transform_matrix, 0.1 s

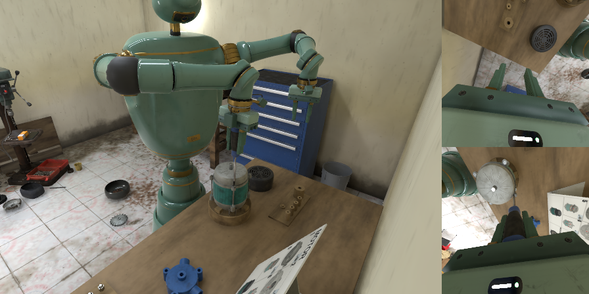R 438 -21 310, 1 -8 -100, 98 21 0, 29. L 391 337 312, 0 0 -100, -86 -50 0, 40. Base. Camera 971 -456 676, -72 52 -47, 58 82 1
right matrix: -0.205 0.979 0.012 0.438 0.975 0.206 -0.080 -0.021 -0.081 -0.005 -0.997 0.310; gripper: 0.029
left matrix: 0.504 -0.864 0.001 0.391 -0.864 -0.504 0.004 0.337 -0.003 -0.003 -1.000 0.312; gripper: 0.040
base: 0.000 0.000 0.000

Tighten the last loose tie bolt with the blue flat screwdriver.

right matrix: 0.312 0.950 -0.030 0.439 0.947 -0.313 -0.076 -0.021 -0.082 -0.005 -0.997 0.307; gripper: 0.019
left matrix: 0.504 -0.864 0.001 0.391 -0.864 -0.504 0.003 0.337 -0.003 -0.002 -1.000 0.312
